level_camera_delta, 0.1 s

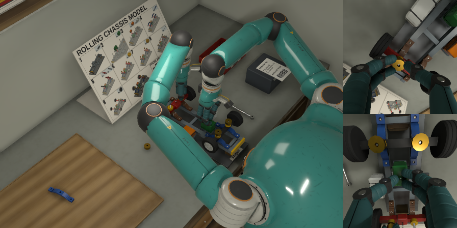R 112 1205 1072, -1 100 0, -62 0 -78, 4, tips 0 -11 145, 12 11 146, -12 10 146. L 21 1197 1180, 0 100 0, -4 0 -100, 12, tips 0 15 145, 12 -14 146, -12 -15 146. Base. Camera 1315, -1 74 67, 100 1 0

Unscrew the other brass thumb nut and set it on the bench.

R501512501500500499508t500494502i500504502m500500500 L499501501500497500488t500481491i500514494m500514494 B500500500
